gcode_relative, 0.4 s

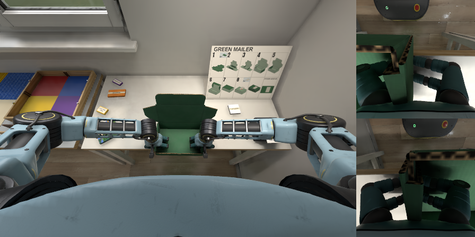R 322 -121 773, 1 1 -100, 2 100 1, 5, tips 19 -12 106, 19 10 106, -19 10 105, -19 -11 106. L 322 116 772, 1 -1 -100, 1 100 -1, 5, tips 19 2 107, 19 -19 105, -19 -20 106, -19 1 106. Base. Head 0 62. Camera 112 0 1474, 47 0 -88, 0 -100 0

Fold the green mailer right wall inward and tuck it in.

T1 G91 G1 X3.4 Y-0.1 Z9.6 A-0.1 B0.2 C0.6 S0.0
T1 M100 (thumb) 0.0 5.1 -3.2
T1 M100 (index) 0.0 -7.8 -5.8
T1 M100 (middle) 0.0 -7.9 -6.2
T1 M100 (ring) 0.0 8.3 -6.6
T2 G91 G1 X-0.6 Y-0.5 Z6.1 A-0.1 B0.3 C0.9 S0.0
T2 M100 (thumb) 0.0 -5.5 -3.9
T2 M100 (index) 0.0 8.6 -5.7
T2 M100 (middle) 0.0 9.9 -5.5
T2 M100 (ring) 0.0 -6.8 -7.1
